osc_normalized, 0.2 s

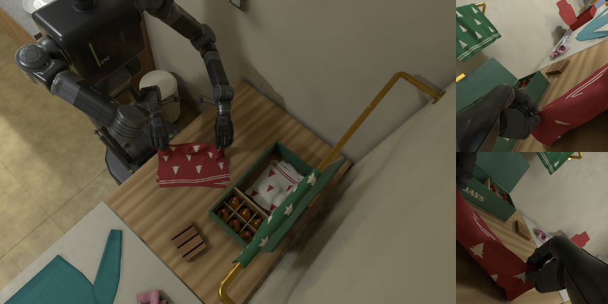R 329 -54 867, 30 -30 -90, 79 -44 42, 0, tips 14 43 123, 22 54 126, 4 54 125, -12 46 119, -27 50 109. L 496 113 866, 31 -31 -90, -61 66 -43, 0, tips 20 -46 122, 24 -57 126, 5 -48 123, -12 -49 120, -28 -50 110. Base. Camera 844 -342 2052, -23 35 -91, 75 66 7

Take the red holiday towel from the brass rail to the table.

[-0.062, 0.064, -0.109, 0.009, 0.001, -0.003, 1.00, 0.000, 0.000, 0.000, 0.000, 0.000, 0.000, 0.000, 0.000, 0.000, 0.000, 0.000, 0.000, 0.000, 0.000, 0.000, -0.066, 0.065, -0.108, 0.006, 0.011, 0.000, 1.00, 0.000, 0.000, 0.000, 0.000, 0.000, 0.000, 0.000, 0.000, 0.000, 0.000, 0.000, 0.000, 0.000, 0.000, 0.000, 0.000, 0.000, 0.000]
